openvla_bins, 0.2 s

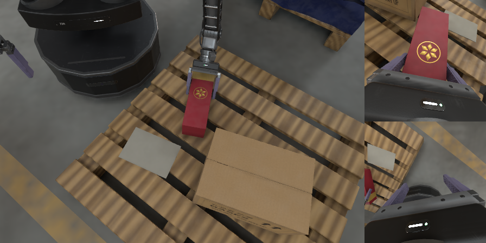R -494 -132 643, -2 44 90, -99 13 -9, 110. L 83 -124 1026, -15 92 36, -98 -18 6, 107. Camera 1050, 2 -44 -90

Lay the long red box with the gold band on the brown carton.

128 128 128 128 128 128 255 128 129 129 129 128 127 241
